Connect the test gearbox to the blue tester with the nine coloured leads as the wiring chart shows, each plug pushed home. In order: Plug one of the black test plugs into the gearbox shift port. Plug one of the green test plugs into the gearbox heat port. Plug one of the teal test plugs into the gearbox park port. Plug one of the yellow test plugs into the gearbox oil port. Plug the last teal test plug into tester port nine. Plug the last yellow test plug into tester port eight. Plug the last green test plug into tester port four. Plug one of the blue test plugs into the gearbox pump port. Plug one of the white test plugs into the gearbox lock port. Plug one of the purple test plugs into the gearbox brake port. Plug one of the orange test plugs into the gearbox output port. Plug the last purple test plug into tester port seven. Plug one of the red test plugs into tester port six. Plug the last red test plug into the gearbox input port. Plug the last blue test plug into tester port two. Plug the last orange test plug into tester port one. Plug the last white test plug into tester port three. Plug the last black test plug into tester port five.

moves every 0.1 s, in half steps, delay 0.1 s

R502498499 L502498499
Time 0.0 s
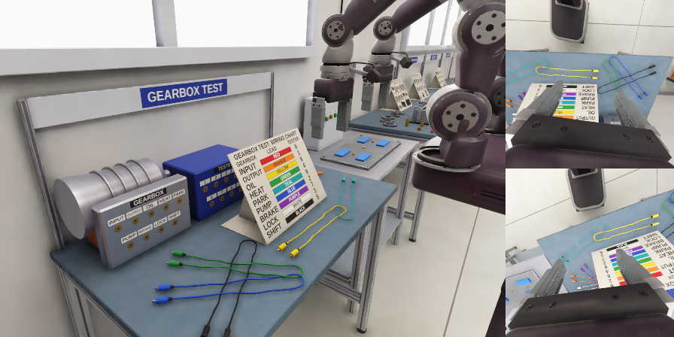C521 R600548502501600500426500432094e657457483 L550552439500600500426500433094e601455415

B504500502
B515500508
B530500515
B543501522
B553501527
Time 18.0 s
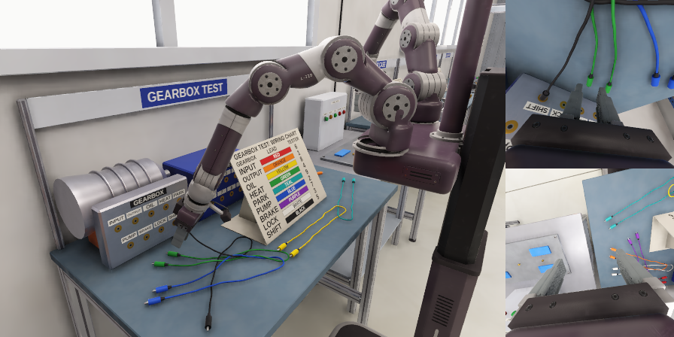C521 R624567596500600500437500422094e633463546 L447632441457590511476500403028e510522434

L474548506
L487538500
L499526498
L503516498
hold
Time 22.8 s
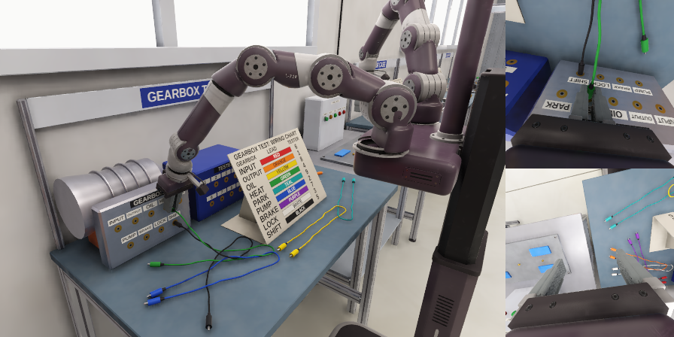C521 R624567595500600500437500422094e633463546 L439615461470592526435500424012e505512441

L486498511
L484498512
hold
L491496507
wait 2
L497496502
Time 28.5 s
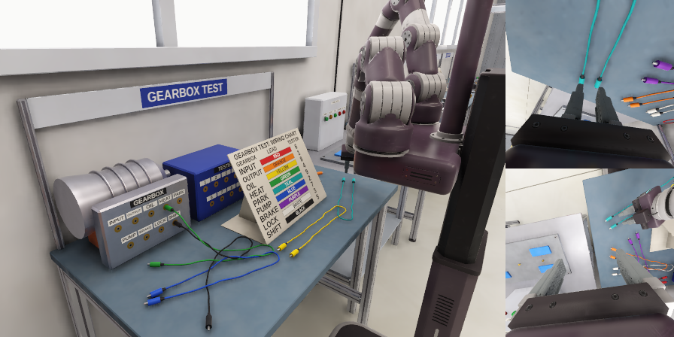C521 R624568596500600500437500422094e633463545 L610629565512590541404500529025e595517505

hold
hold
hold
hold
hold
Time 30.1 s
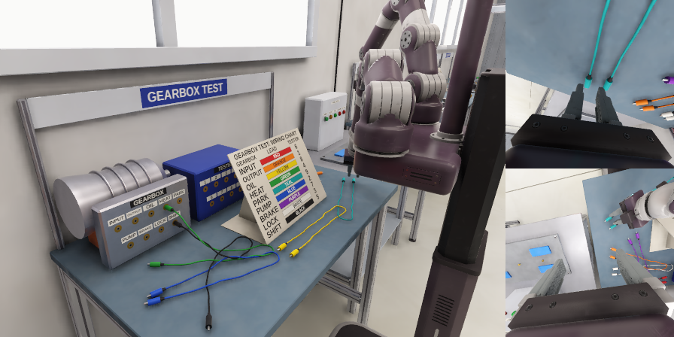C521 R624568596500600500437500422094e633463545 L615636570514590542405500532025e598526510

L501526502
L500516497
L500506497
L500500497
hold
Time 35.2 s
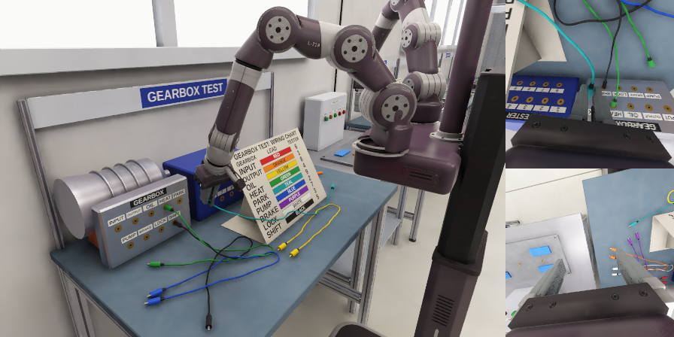C521 R623567596500600500437500422094e633463546 L464605460470590532428500431013e516492439

L444472526501472502500
L473484511500486500500
hold
hold
L502498499
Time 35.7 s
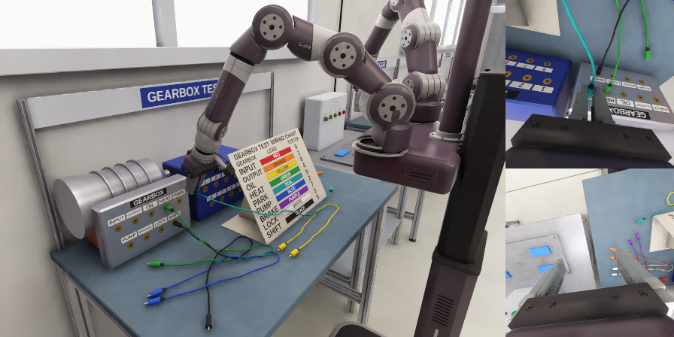C521 R623567596500600500437500422094e633463545 L456601464466590528437500422013e514491442

hold
hold
hold
hold
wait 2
L504496499
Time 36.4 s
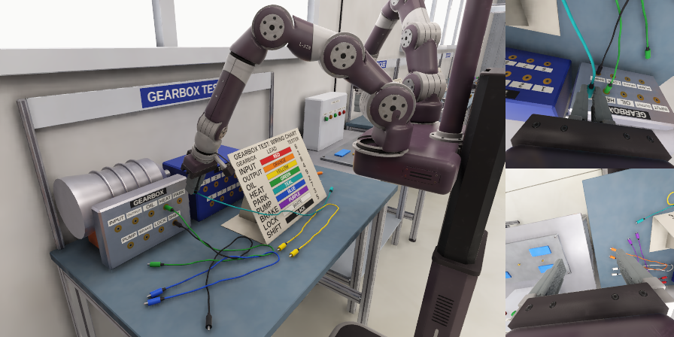C521 R623567596500600500437500422094e633463546 L456602464466590528437500422013e514492442

hold
L503498500
hold
hold
L491522505
L482546512
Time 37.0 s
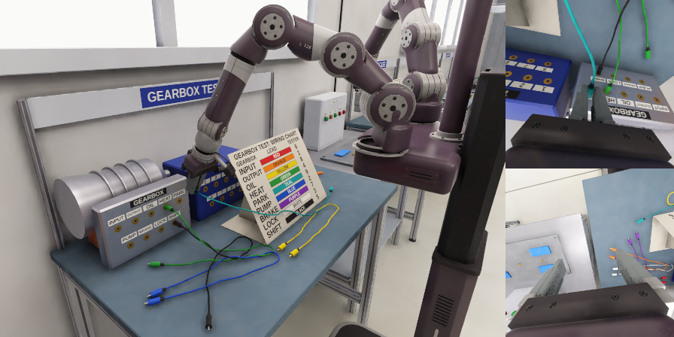C521 R623567596500600500437500422094e633463546 L456602465466590528437500422013e514493443

L476560514
L476556514
L478536515
L483514514500500503500
L487502510
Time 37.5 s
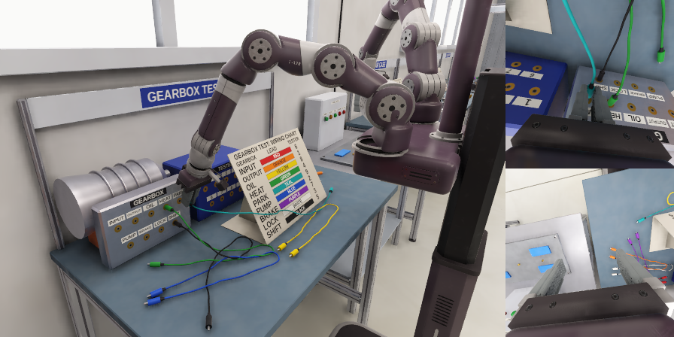C521 R623567596500600500437500422094e633463545 L450615468466590528437500422013e508505446

L491498507
L491498507
L491498507
hold
hold
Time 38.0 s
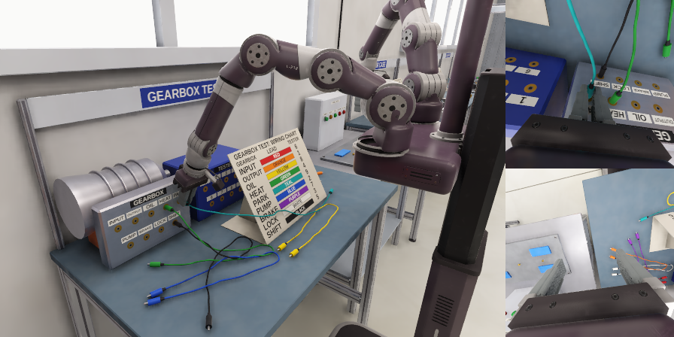C521 R624567596500600500437500422094e633463546 L448615470466590527437500422013e507506447

hold
L492498506500500500500
L487498510499500498500
L486498511
L484498512
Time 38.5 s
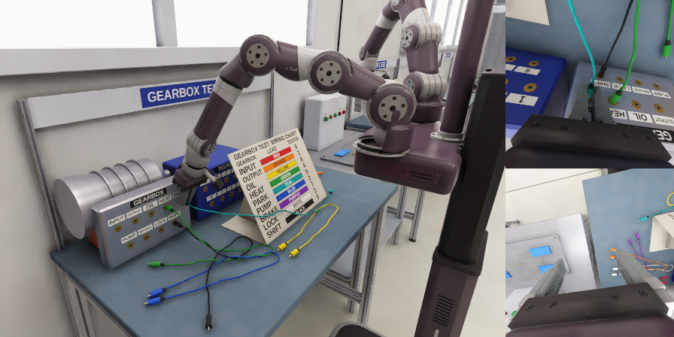C521 R624567595500600500437500422094e633463546 L448615471467591526437500422013e507506448

L484498512
L484498512
hold
hold
L498498501
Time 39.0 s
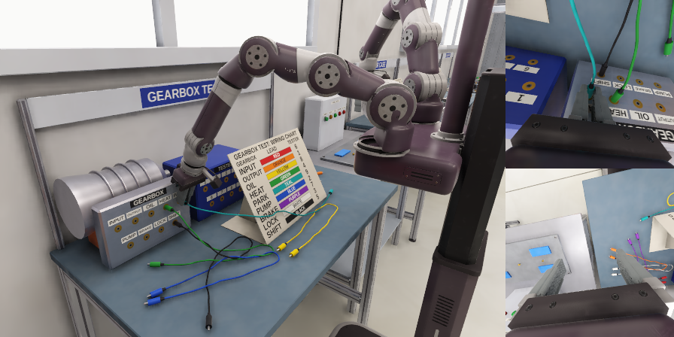C521 R624567595500600500437500422094e633463546 L447615471467591526437500422013e507507448

L506498495
hold
L506496495500500500513
hold
hold
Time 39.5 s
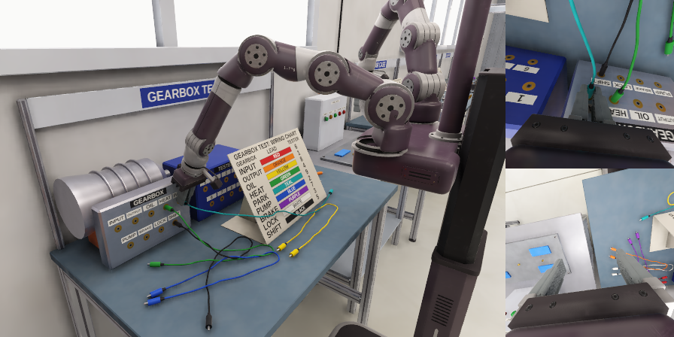C521 R623568596500600500437500422094e633463546 L447615471466590527437500422014e507506447

hold
L503500500
hold
hold
hold
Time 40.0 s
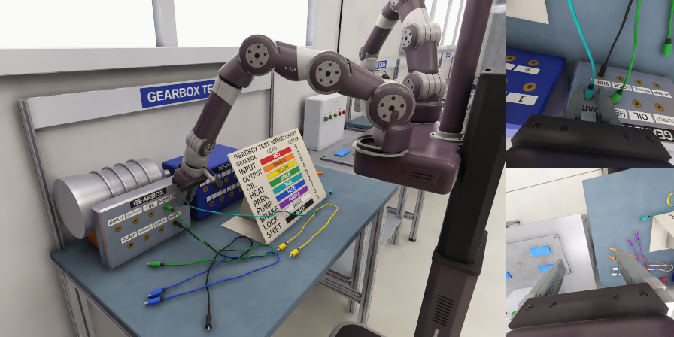C521 R623568596500600500437500422094e633463546 L447615471467590527437500422026e507506447

hold
L523460484500498500500
L543426471500494500500
L566434460500482500500
L583470457500470500500
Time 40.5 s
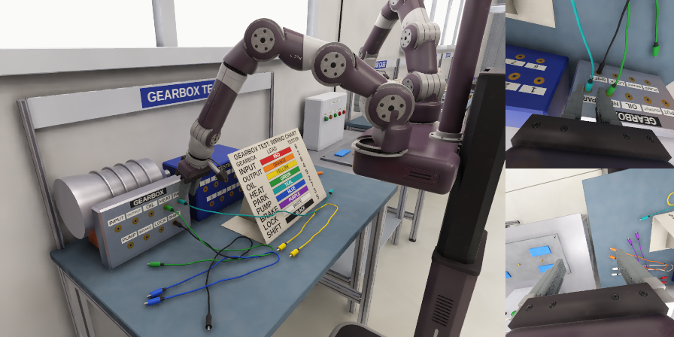C521 R623567596500600500437500422094e633463545 L452605467465590526440500420026e510498446

L588496456500464500500
L586508457499462498500
L586516460500462497500
L581516464500464497500
L555512476499476498500
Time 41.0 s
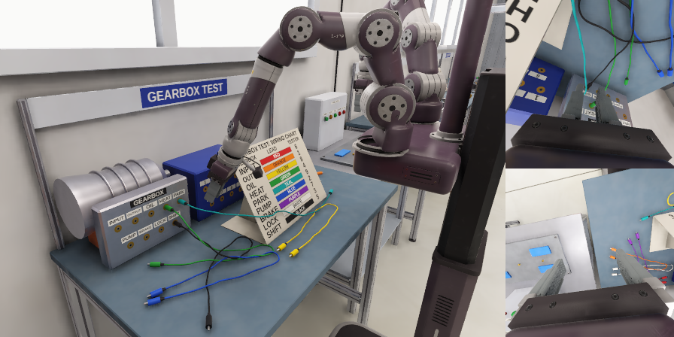C521 R624568596500600500437500422094e633463546 L475605456458590513471500404026e534494442

L524506488499490498500
hold
Le496498501
Le497498502
Re500500500 Le478486505
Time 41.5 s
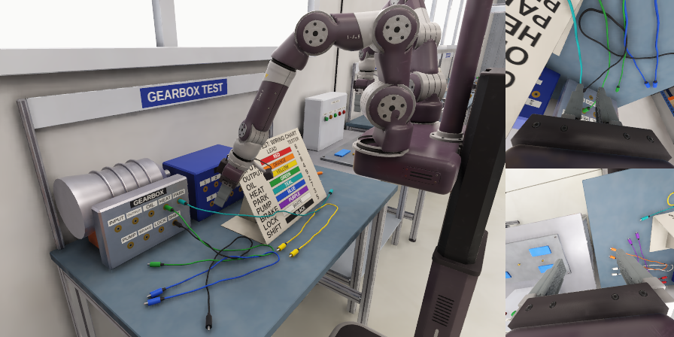C521 R623568596500600500437500422094e633463546 L478606454459590510476500403026e538495442

Re500502500 L504498499e468482505
Re500504500 Le465480507
L518504491500490500500e489490506
L548512480501474502500e517498505
L570518472501464502500
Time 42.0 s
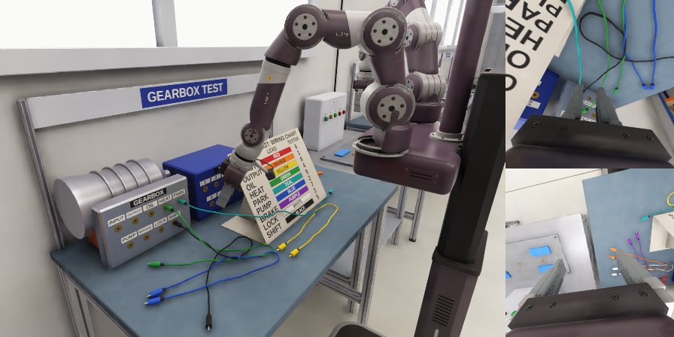C521 R623568596500600500437500422094e633464545 L481607453458591508481500402026e532491443

L576522470500462500500
L568524476500460500500
L562526481500460500500
L557526488499462498500
L550524496499462498500
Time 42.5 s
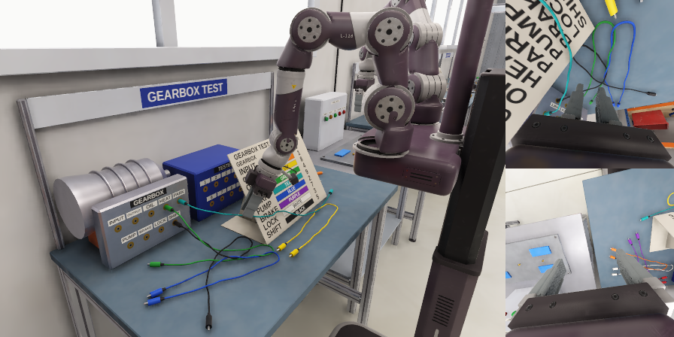C521 R624568596500600500437500422094e633464545 L498613447457590494516501401026e536493446

L548524503500460500500
L546526507500460500500
L550530509500462500500
L557534511500462500500
L560536514500462500500
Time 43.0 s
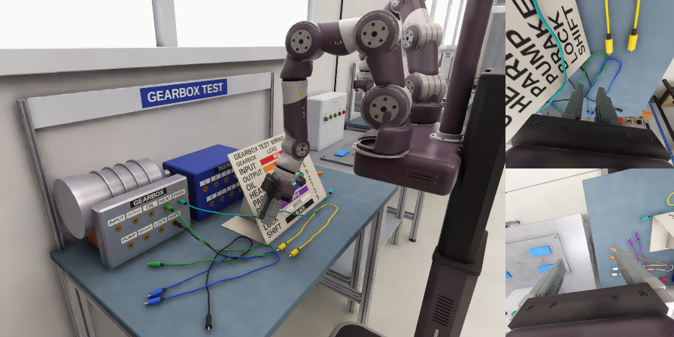C521 R624568596500600500437500422094e633464545 L513622449463590477552500415026e537500461

L558536515500462500500
L552536517500462500500
L548534518500464500500
L532524515502472499500
L516510508
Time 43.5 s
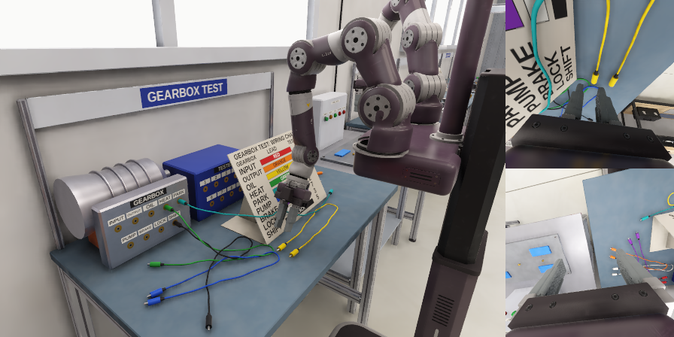C521 R624568596500600500437500422094e633464545 L525630453471589466575500434026e540508473

hold
L502500496500500500500
hold
hold
hold
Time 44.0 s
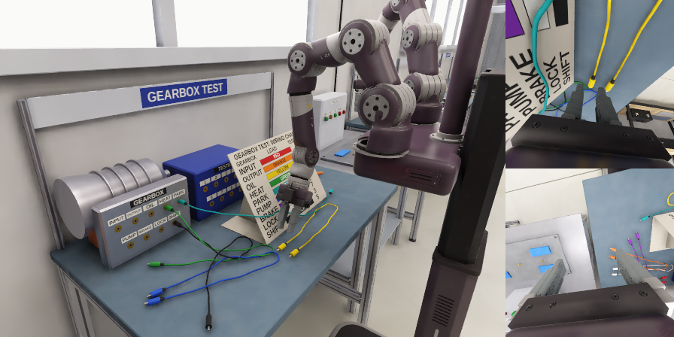C521 R624568596500600500437500422094e633464545 L526631454472590465578500437026e540510476

hold
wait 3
L498502494
L491520476503504500500
L486538463503506500500
L489542470
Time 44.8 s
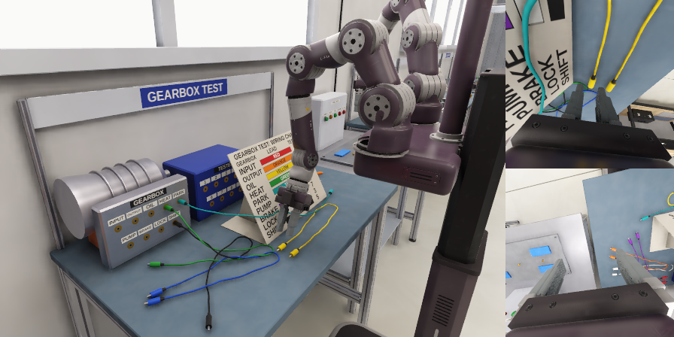C521 R624568596500600499437500422094e633464545 L524635450472590467576500436026e538514472

L496538485
L499528496
L502516499
L502506499
hold
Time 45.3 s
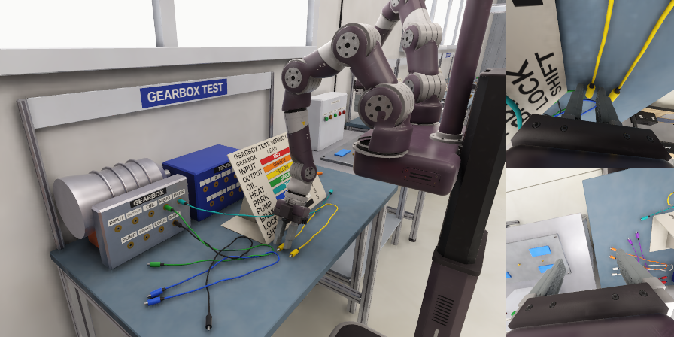C521 R624568596500600500437500422094e633464545 L523642449472590467576500435026e536520471

hold
L502498499500500500475
hold
hold
hold
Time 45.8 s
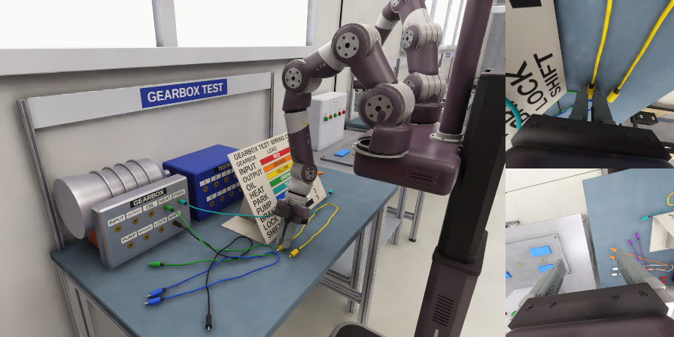C521 R624568596500600500437500422094e633464545 L524642449471590467576500435013e536520471

L500500497
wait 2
L495456497500502500500
L485418497500508500500
L463422491500520500500
L440450486498530501500
L428468486498536501500
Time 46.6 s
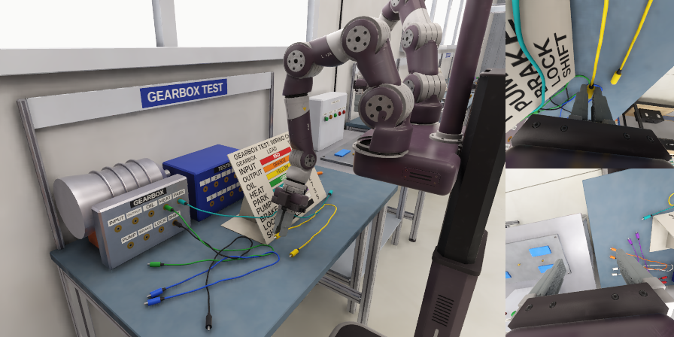C521 R624568596500600499437500422094e633464545 L518629448469590471569501428013e535506464

L426472487500538500500
L429472488500538500500
L432470485498538501500
L430470486500538503500
L430468486501538502500
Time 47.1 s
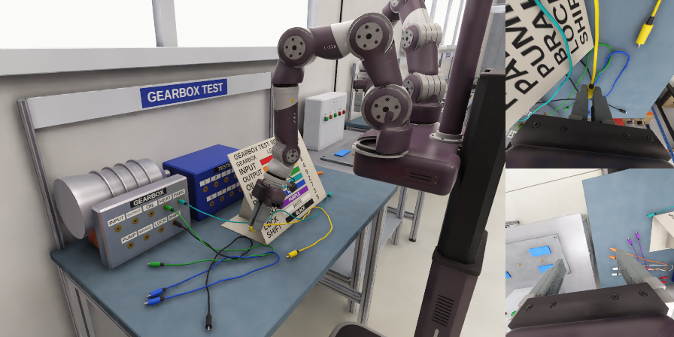C521 R623568596500600499437500422094e633464545 L501622446461590481544500410013e531501453

L430468486500536500500
L430468486500536500500
L433470490500536500500
L434470491501538502500
L438472493501536502500
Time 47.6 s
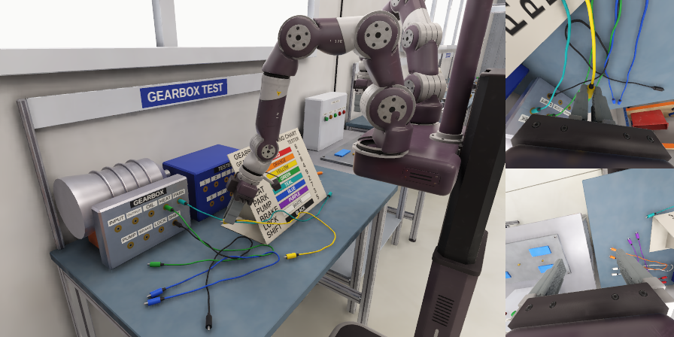C521 R623568596500600500437500422094e633464545 L481614443457590497508500400013e529496440

L441472493498534501500
L439472495498534501500
L435476498500536500500
L433480502500538500500
L433480502501538502500
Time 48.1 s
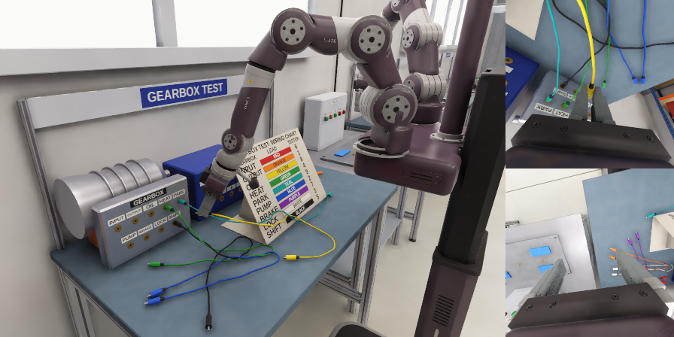C521 R624568596500600500437500422094e633464545 L464608442459590510476500403013e517492434

L434476504501534502500
L437476504501532502500
L434476504500532503500
L431478504500534503500
L436482503498532501500
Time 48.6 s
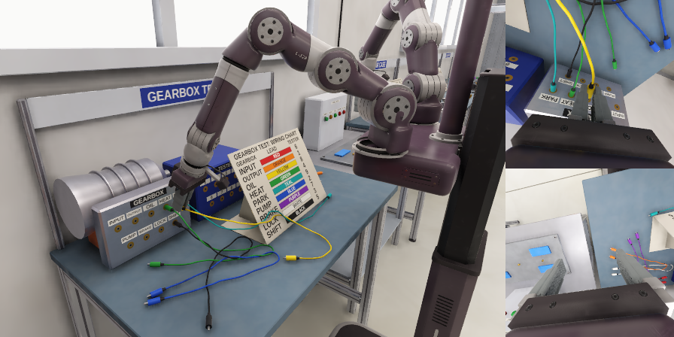C521 R624567596500600500437500422094e633464545 L447603443464590523447501415013e510496431

L462488500498520501500
L486492498
hold
L503496500
hold
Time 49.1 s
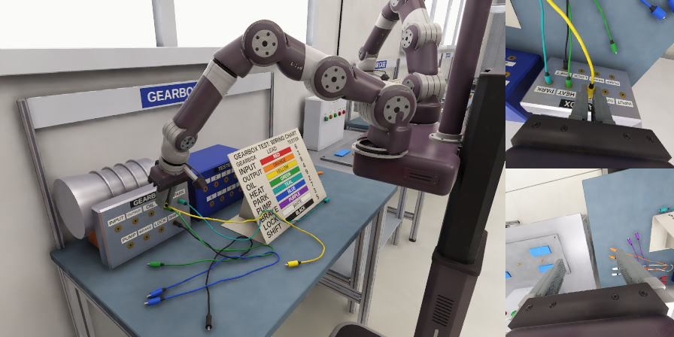C521 R623567596500600500437500422094e633464545 L440602444466590527438500422013e508499430

hold
hold
hold
hold
L506496501
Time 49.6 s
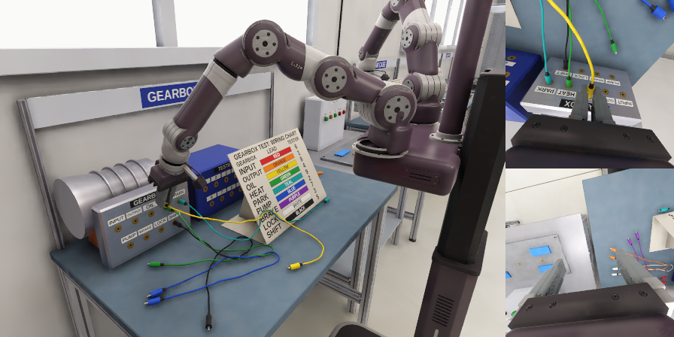C521 R623567596500600500437500422094e633464545 L440602444466590527438500422013e508499430

hold
L503498500
hold
hold
L491522507500502500500
L480546513
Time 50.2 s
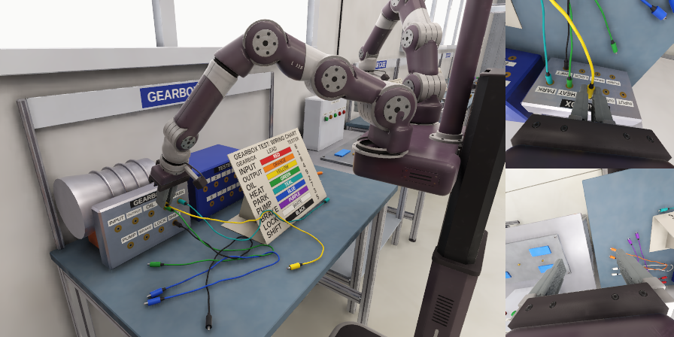C521 R623567596500600500437500422094e633464545 L440602444466590527438500422013e508499430

L475560517500502500500
L474554516500502500500
L478536515
L483514514
L487502510
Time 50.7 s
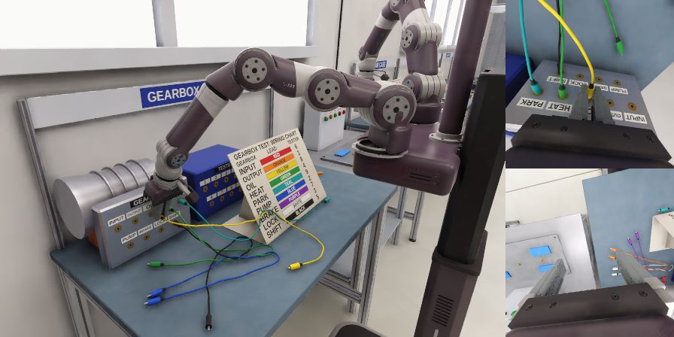C521 R623567596500600500437500422094e633464545 L434615448468591527436500423013e503514433

L492498509
L492498509
L491498507
L494498505
hold
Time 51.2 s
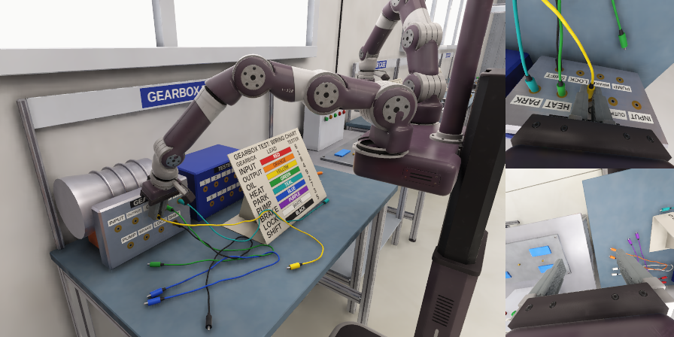C521 R624567596500600500437500422094e633464545 L432615450468591527436500423013e502516434

hold
hold
L494498505
L489496509500500500500
L486496511
